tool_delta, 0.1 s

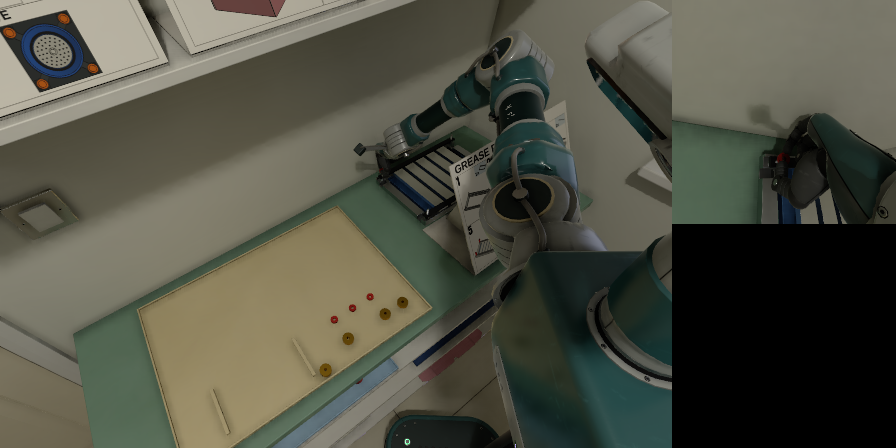R 93 748 847, 0 100 1, -15 -1 99, 4, tips 18 33 106, 19 59 107, 7 44 65, -10 42 57, -22 41 52. Base. Camera 1649, -5 76 65, 100 7 0

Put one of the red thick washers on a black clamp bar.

R500499502500500500496t500502498i500497499m500500501r500500500l501499501 B500500500
